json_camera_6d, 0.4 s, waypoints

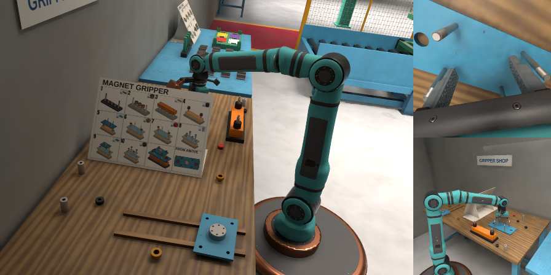R -48 -140 1579, -11 85 52, 47 50 -73, 79. Base. Camera 745, 11 -85 -52
{"arm": {"position": [-0.048, -0.140, 1.579], "rotation": [0.876, -0.163, 0.454, 0.470, 0.502, -0.726], "gripper": 0.079}, "base": [0.000, 0.000, 0.000]}

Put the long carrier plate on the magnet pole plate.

{"arm": {"position": [-0.048, -0.135, 1.582], "rotation": [0.876, -0.163, 0.454, 0.470, 0.502, -0.726], "gripper": 0.079}, "base": [0.000, 0.000, 0.000]}
